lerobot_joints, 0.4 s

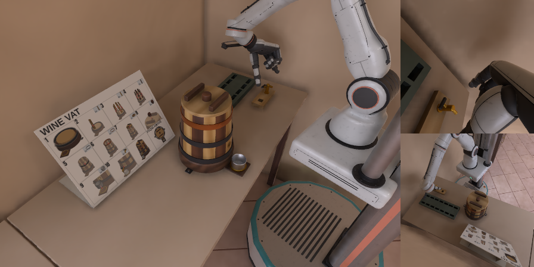R joints 0 31 101 -68 95 67, 506 -136 872, -50 -2 -87, 4 -100 0, 98, tips 21 -17 175, 22 143 178, 9 62 106, -14 57 94, -30 55 85. Torso joints 483. Camera -69 865 1533, 53 -51 -68, -69 -72 0
{"j1.pos": -0.2, "j2.pos": 31.4, "j3.pos": 100.5, "j4.pos": -67.6, "j5.pos": 95.2, "j6.pos": 67.3, "grip.pos": 72, "thumb_x.pos": 20.9, "thumb_y.pos": -16.6, "thumb_z.pos": 174.9, "index_x.pos": 21.9, "index_y.pos": 143.4, "index_z.pos": 177.9, "middle_x.pos": 9.1, "middle_y.pos": 61.5, "middle_z.pos": 105.8, "ring_x.pos": -13.9, "ring_y.pos": 57.3, "ring_z.pos": 93.6, "little_x.pos": -30.4, "little_y.pos": 55.4, "little_z.pos": 84.9, "t1.pos": 483.2}

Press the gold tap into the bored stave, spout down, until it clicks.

{"j1.pos": -0.2, "j2.pos": 31.8, "j3.pos": 100.5, "j4.pos": -67.5, "j5.pos": 94.8, "j6.pos": 67.7, "grip.pos": 66, "thumb_x.pos": 21.0, "thumb_y.pos": -12.3, "thumb_z.pos": 176.0, "index_x.pos": 20.9, "index_y.pos": 141.0, "index_z.pos": 177.9, "middle_x.pos": 9.2, "middle_y.pos": 61.5, "middle_z.pos": 105.2, "ring_x.pos": -14.0, "ring_y.pos": 57.6, "ring_z.pos": 93.8, "little_x.pos": -29.4, "little_y.pos": 55.4, "little_z.pos": 83.9, "t1.pos": 483.2}
